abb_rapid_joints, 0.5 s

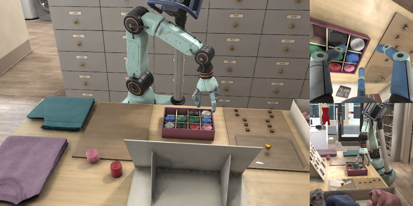R joints -67 -3 114 -12 56 -9, 181 366 105, 3 16 -99, 17 97 16, 81, tips 0 -49 147, 42 24 147, -42 24 147. Torso joints 81. Base. Camera 1353 251 822, -85 -10 -52, -12 99 -1
MoveAbsJ [-66.8,-3.1,113.7,-11.7,55.7,-8.8], vmax, fine, tool0;
g_MoveTo 80.6;
Set_thumb [0.0,-48.7,146.6];
Set_index [41.7,24.0,146.8];
Set_middle [-41.5,24.3,146.6];
Set_torso [80.5];
Set_base [0.0,0.0,0.0];

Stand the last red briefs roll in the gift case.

MoveAbsJ [-52.6,-10.4,116.4,-8.0,60.4,-27.8], vmax, fine, tool0;
g_MoveTo 78.7;
Set_thumb [0.0,-47.7,146.6];
Set_index [40.7,24.0,146.8];
Set_middle [-40.5,23.3,146.6];
Set_base [-0.1,0.2,0.0];
